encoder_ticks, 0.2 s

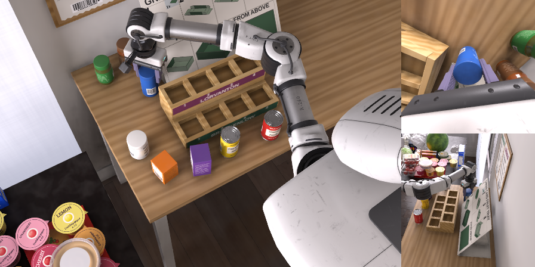R joints 30 98 -91 77 -82 91 -78, 840 86 899, 0 0 -100, 82 57 0, 52. Torso joints 586. Base. Camera 71 437 2067, 39 -27 -88, -57 -82 0
2393,3159,1011,2921,1110,3079,1155,52,586,0,0,2048

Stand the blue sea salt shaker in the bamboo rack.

2394,3166,1016,2921,1115,3086,1155,47,587,0,0,2048
